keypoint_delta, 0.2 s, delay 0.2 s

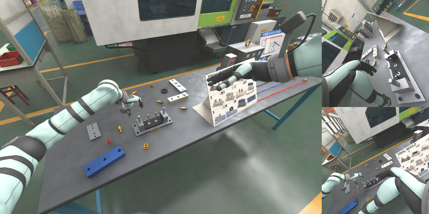R 141 195 290, -87 48 -9, 13 40 91, 81, tips 13 -10 103, 18 89 104, 3 89 105. L -134 468 465, -1 100 4, -63 2 -78, 69, tips 13 1 104, 18 -80 105, 3 -80 105. Base. Camera 611, -1 69 72, 100 1 0

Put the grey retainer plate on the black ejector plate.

R499500500500500500500500500 L398520492491499500515500490t500501500i500500500m500499500 B500500500
